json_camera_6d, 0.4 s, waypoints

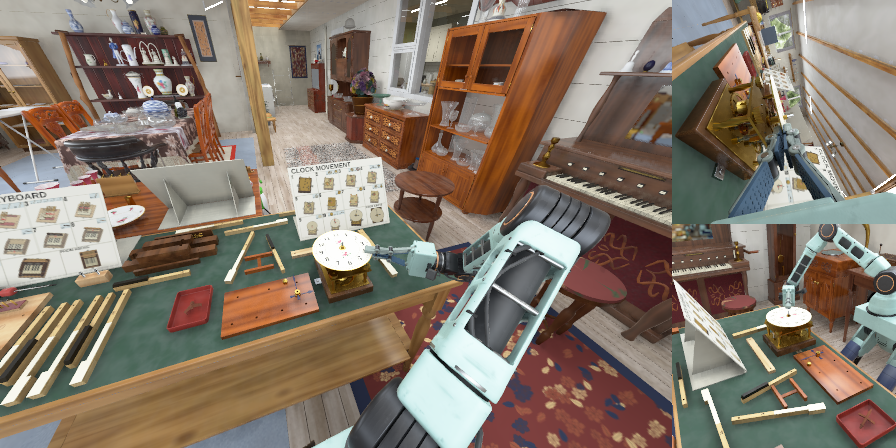R 108 86 697, -98 -14 14, 3 -81 -59, 1. Base. Camera 604, 0 -81 -58
{"arm": {"position": [0.108, 0.086, 0.697], "rotation": [-0.199, 0.569, -0.798, 0.029, -0.810, -0.585], "gripper": 0.001}, "base": [0.000, 0.000, 0.000]}

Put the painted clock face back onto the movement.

{"arm": {"position": [0.108, 0.088, 0.698], "rotation": [-0.198, 0.568, -0.799, 0.037, -0.810, -0.586], "gripper": 0.000}, "base": [0.000, 0.000, 0.000]}
